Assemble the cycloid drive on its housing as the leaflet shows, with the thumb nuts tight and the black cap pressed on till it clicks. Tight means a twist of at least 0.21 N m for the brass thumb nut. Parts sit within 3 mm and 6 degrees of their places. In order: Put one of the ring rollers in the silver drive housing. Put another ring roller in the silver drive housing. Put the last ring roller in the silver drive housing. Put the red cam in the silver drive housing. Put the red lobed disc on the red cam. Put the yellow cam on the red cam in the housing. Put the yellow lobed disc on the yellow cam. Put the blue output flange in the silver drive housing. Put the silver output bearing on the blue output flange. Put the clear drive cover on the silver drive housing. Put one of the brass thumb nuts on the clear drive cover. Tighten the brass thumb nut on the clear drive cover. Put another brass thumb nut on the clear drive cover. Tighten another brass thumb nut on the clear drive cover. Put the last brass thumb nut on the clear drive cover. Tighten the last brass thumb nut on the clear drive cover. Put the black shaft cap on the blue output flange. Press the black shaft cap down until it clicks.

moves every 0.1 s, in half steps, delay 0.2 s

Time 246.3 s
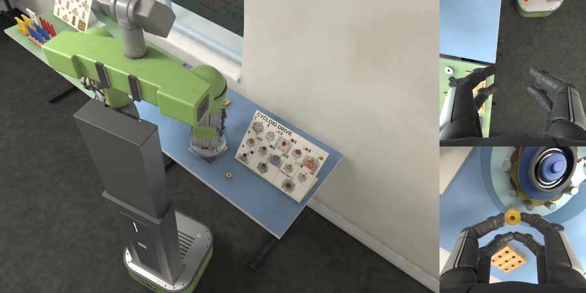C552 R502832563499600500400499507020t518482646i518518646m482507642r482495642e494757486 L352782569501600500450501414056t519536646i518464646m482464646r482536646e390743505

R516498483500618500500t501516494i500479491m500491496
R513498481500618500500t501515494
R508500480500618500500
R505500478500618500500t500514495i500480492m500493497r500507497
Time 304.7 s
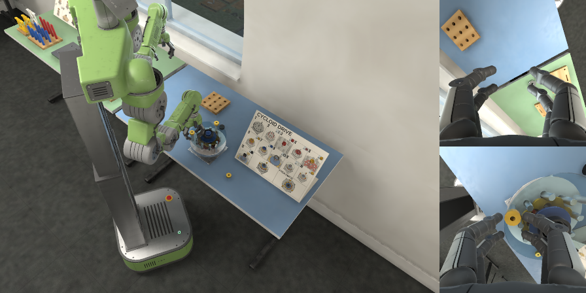C552 R474832534501600500593499537030t519477647i518523646m482523646r482477646e447756464 L428782633501600499404501471056t519536646i518464646m482464646r482536646e413743560

R495502496500530500500t500500499i500500499m500496500r500504500
R491502496500550500500t500509497i500486495m500488496r500511496e498498499
R486500497502578501500t500518492i500473488m500476489r500524489
R483498500502602501500t500525489i500465482m500470483r500530483
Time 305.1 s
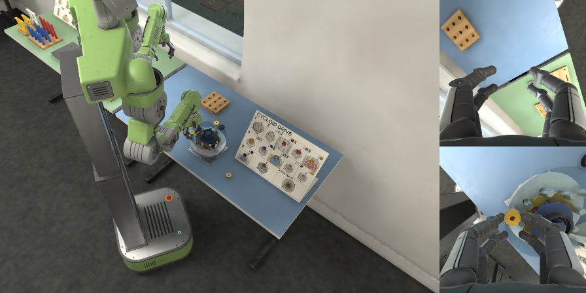C552 R473832534501600499598499520024t519480647i518520647m482516646r482485646e447756463 L428782633501600499404501471056t519536646i518464646m482464646r482536646e413743560

R481498504500616500500t500523489i500467483m500480488r500520488
R482498508500618500500t500522490i500468484m500482490r500518490
R485496511500618500500t500521491i500470486m500484492r500516491
R486496514500616500500t500520492i500471487m500485493r500515492
